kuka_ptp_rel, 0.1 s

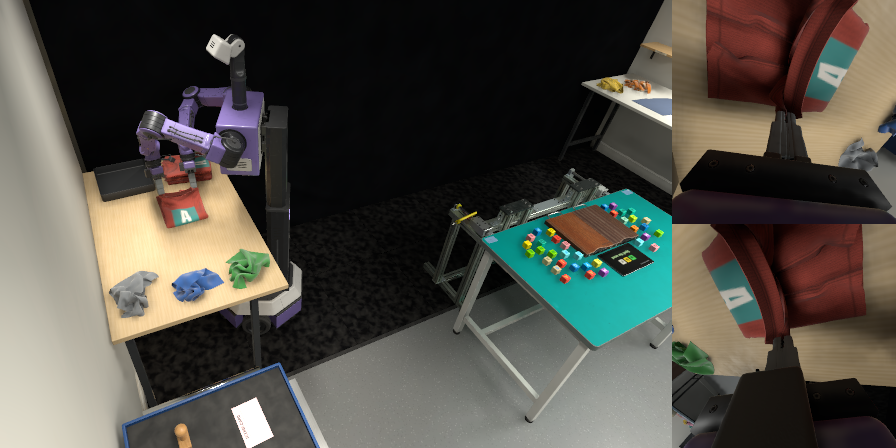R joints 77 28 78 123 -83 -73 99, 288 37 907, -14 32 -94, 26 -90 -34, 3. L joints 116 3 39 97 102 75 -103, 425 97 907, -15 31 -94, -50 80 34, 2. Torso joints 811. Base. Camera -214 1806 2219, -9 -75 -65, -100 4 8

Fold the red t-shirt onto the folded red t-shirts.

R: PTP_REL {A1 -1.21, A2 2.45, A3 -0.11, A4 -0.06, A5 -0.56, A6 1.83, A7 -2.89}
R: GRIP(1.4)
L: PTP_REL {A1 -2.08, A2 -2.11, A3 -0.10, A4 -3.48, A5 0.32, A6 1.34, A7 -0.58}
L: GRIP(0.0)
